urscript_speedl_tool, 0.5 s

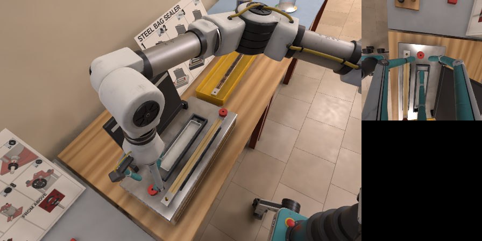R -148 518 211, -15 99 -3, -52 -5 85, 44, tips 0 -28 200, 25 14 199, -24 15 200. Base. Camera 1532, -10 79 60, 99 13 0

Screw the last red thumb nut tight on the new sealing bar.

speedl(in_tool([0.010, -0.005, 0.045, 0.14, -0.14, -0.89]), a=5)
rq_move(191)
set_thumb([0.000, 0.000, 0.000])
set_index([0.000, 0.000, 0.000])
set_middle([0.000, 0.000, 0.000])
set_base([0.000, 0.000, 0.000])
